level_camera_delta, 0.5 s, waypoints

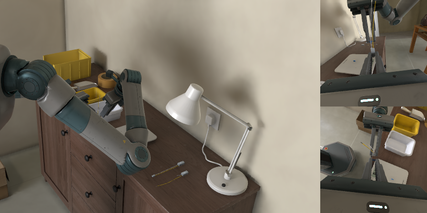R -168 951 1559, -42 85 32, 62 0 79, 12. L -209 998 1589, 77 21 -60, -62 0 -79, 12. Camera 1114, 4 50 87, 100 -8 0

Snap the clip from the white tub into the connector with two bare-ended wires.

R483505512500500500488 L501500500500500500488
